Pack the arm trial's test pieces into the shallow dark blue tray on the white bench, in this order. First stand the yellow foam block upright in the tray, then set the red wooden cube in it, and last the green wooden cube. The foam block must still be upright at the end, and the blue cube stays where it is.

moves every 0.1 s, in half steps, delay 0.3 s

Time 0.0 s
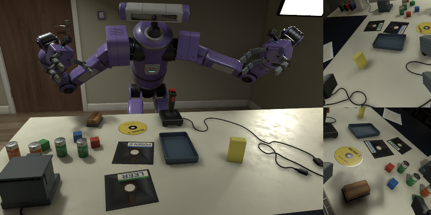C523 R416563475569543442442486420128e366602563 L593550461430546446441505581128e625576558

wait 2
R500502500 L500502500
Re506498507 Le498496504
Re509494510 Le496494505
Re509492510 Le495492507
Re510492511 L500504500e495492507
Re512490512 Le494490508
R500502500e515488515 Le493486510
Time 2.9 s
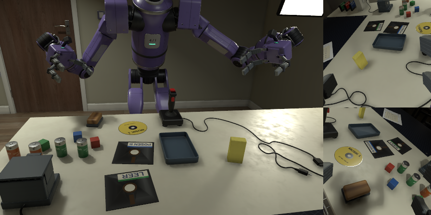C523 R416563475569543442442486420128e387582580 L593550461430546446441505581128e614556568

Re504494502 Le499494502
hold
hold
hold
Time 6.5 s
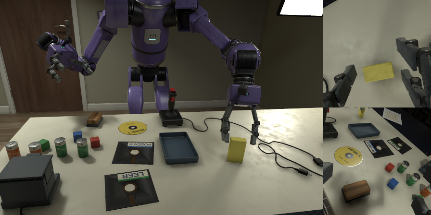C523 R416563475569543442442486420128e390579582 L564593404493590457401500516072e585543513

hold
L500500500
L500500500500500500466
L500500500
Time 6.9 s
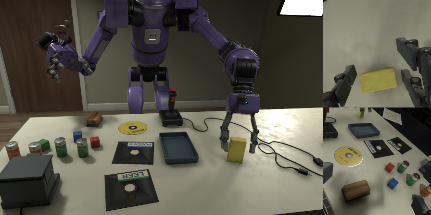C523 R416563475569543442442486420128e390579582 L564598402493590457401500516072e582544512

hold
hold
hold
hold
hold
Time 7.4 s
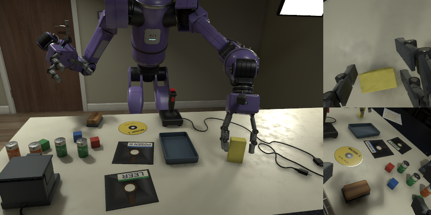C523 R416563475569543442442486420128e390579582 L564598402493590457401500516063e582544512

hold
L500486500
L496468498500498500500
L480446500500494500500e499490493
L458434501500488500500
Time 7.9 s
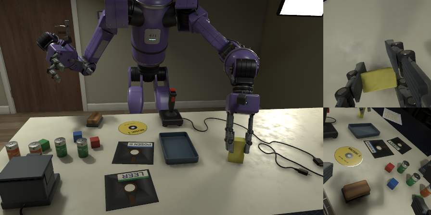C523 R416563475569543442442486420128e390579582 L564598402493590457401500516039e582544512

L432442500500484500500
L412460500501480498500
L402480500501480498500
L397494500500480500500
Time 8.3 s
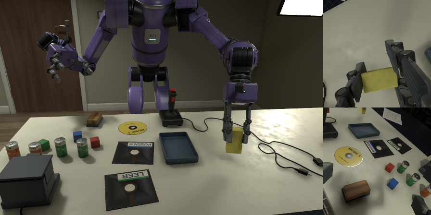C523 R416563475569543442442486420128e390579582 L559587402495590456401500511039e582542511

L402508500500480500500
L414518501500482500500
L438520501500488500500
L462516501500492500500e478496490
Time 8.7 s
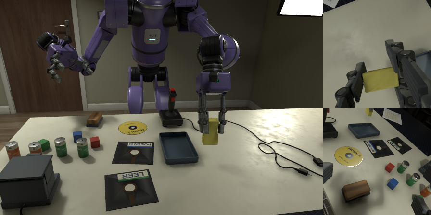C523 R416563475569543442442486420128e390579582 L538582403502590456400500496039e572542505

L485508500e496490494
L497502501
hold
hold
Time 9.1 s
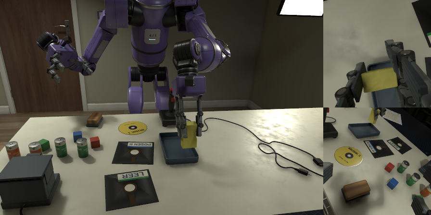C523 R416563475569543442442486420128e390579582 L524585403507590456401501485039e562542502

L500514500
L498530499501500503500
L498540499
L500542500
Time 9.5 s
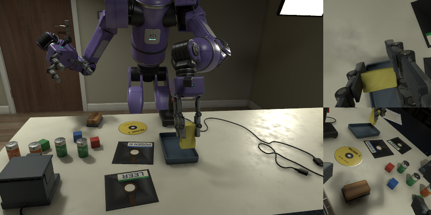C523 R416563475569543442442486420128e390579582 L524586403507590456401501485039e562542501

L500536500
L501524503500500500527
L501512503
L500504500
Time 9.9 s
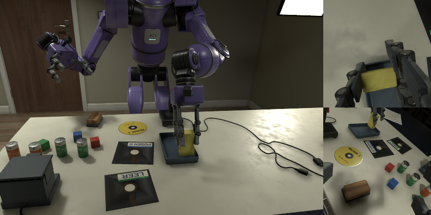C523 R416563475569543442442486420128e390579582 L523594403506590457401500485039e561545503

hold
hold
hold
hold
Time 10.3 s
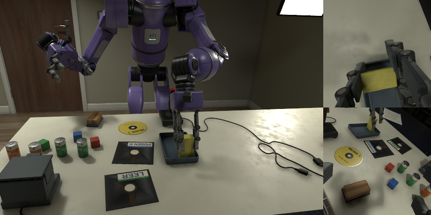C523 R416563475569543442442486420128e390579582 L524597403506590457401499485039e561546503

hold
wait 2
L500488500
L500474500
L500458500
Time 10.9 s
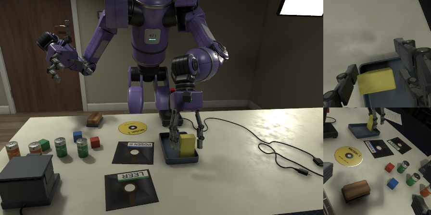C523 R416563475569543442442486420128e390579582 L523597403506590457401500485066e561546503

L500450500
L492444503500502500500
L480444506500508500495
L452456514500518500500
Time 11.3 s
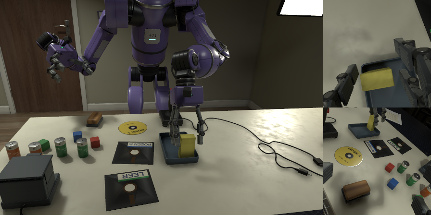C523 R416563475569543442442486420128e390579582 L523592403506590457401499485066e562544502

L428470520500526500500
L412482526500532500500
L406490530500534500500
L404500530500534500500e467510496
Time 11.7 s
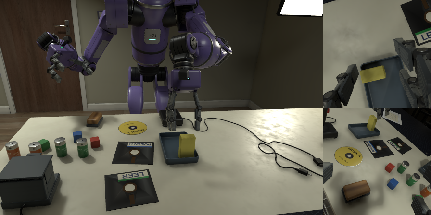C523 R416563475569543442442486420128e390579582 L518580405503590456400499492066e563540501

L405504528500534500500e462510496
L404508530500534500500
L404510530500536500500
L405512528500536500500
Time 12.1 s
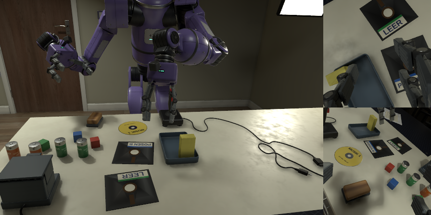C523 R416563475569543442442486420128e390579582 L497577411492590456401500517062e557541499

L405516528501534503500
L405518526501534503500
L407522527500534500500
L412526525500534500500
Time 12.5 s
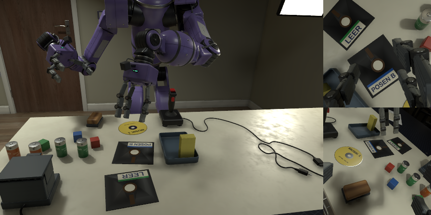C523 R416563475569543442442486420128e390579582 L476580418481590460410501543061e548542498

L422528518499530502500
L447524511499522502500
L472520505500514500500
L489512500
